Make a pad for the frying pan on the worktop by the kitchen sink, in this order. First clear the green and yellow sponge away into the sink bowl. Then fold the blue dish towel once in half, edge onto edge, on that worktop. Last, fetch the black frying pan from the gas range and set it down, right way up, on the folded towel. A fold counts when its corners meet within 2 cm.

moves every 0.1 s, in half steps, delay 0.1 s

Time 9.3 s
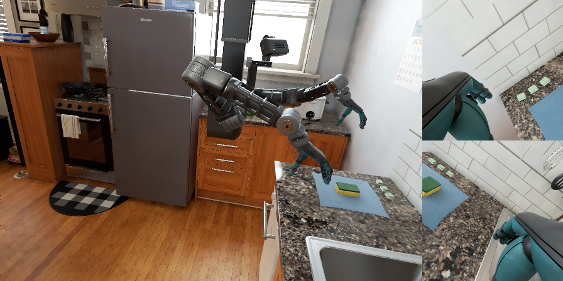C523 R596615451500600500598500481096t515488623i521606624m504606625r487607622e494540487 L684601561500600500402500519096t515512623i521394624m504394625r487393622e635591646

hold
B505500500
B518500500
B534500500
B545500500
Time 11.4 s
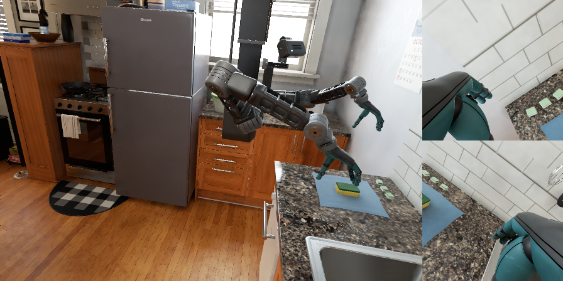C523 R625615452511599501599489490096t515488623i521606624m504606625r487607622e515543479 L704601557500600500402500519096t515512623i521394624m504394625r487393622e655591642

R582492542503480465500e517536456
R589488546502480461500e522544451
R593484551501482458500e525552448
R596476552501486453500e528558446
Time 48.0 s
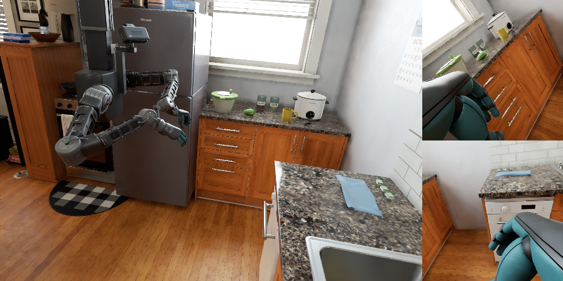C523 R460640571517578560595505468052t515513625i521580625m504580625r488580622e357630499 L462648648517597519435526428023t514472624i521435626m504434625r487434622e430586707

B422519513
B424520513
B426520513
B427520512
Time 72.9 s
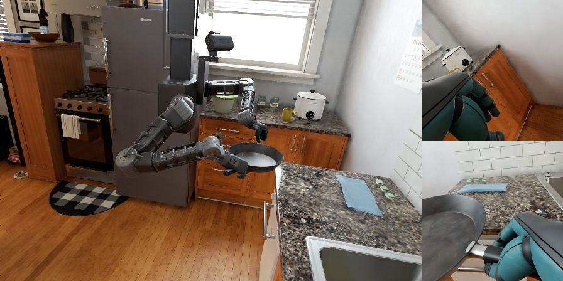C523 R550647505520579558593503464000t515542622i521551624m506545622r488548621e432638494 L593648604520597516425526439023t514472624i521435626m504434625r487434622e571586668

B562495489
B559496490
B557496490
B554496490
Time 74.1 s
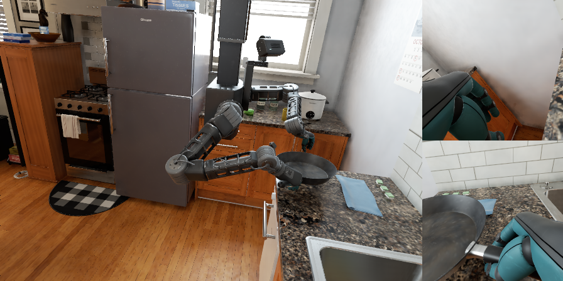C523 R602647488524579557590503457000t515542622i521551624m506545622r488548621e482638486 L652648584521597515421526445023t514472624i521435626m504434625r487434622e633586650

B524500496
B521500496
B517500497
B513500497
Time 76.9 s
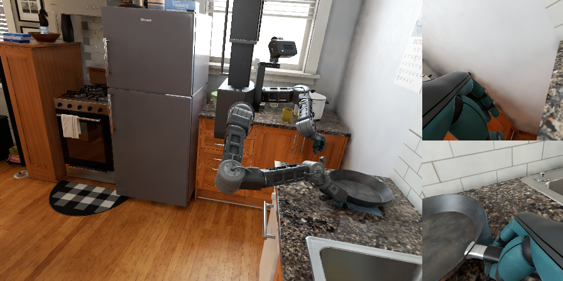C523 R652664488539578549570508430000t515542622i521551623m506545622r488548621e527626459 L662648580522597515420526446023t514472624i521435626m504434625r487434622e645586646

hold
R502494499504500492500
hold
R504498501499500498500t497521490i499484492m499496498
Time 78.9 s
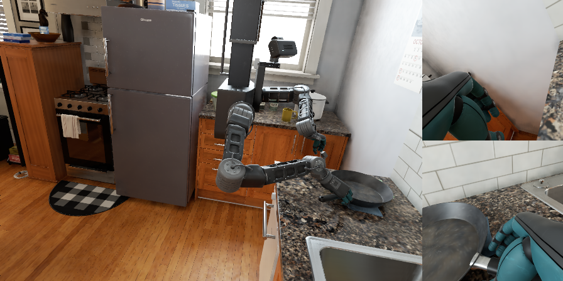C523 R652650488540578548570507429048t515515624i521579625m504578625r488579622e528622458 L662648580522597514420526446023t514472624i521435626m504434625r487434622e645586646

R470406480
R454410469
R446422463
R451438466
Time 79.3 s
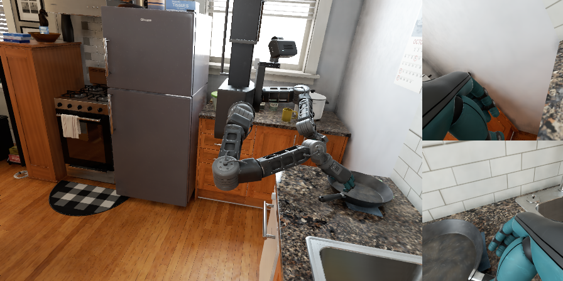C523 R644635483540578548570507429048t515515624i521579625m504578625r488579622e522624460 L662648580522597514420526446023t514472624i521435626m504434625r487434622e645586646

R470464478
R489486491
R499498498
hold
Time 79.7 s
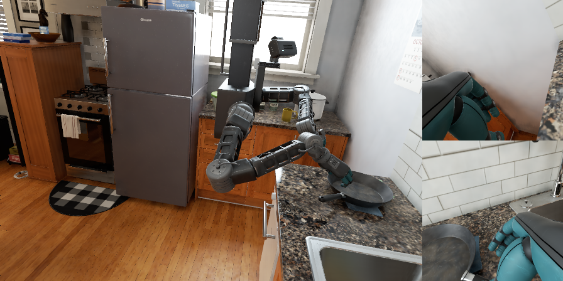C523 R641630480540578548570507429048t515515624i521579625m504578625r488579622e520627461 L662648580522597515420526446023t514472624i521435626m504434625r487434622e645586646

hold
hold
hold
hold
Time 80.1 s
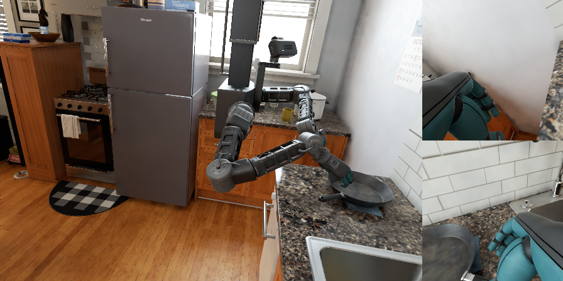C523 R641630480540578548570507429048t515515624i521579625m504578625r488579622e520627461 L662648580522597515420526446023t514472624i521435626m504434625r487434622e645586646

hold
hold
hold
hold
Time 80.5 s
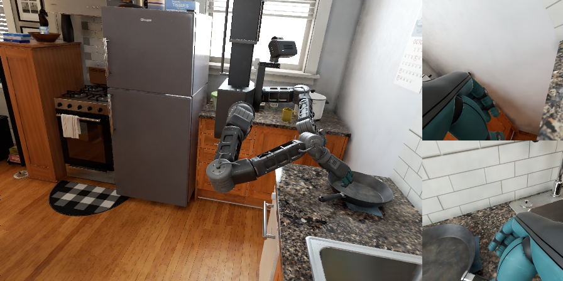C523 R641630480540578548570507429048t515515624i521579625m504578625r488579622e520627461 L662648580522597515420526446023t514472624i521435626m504434625r487434622e645586646

done
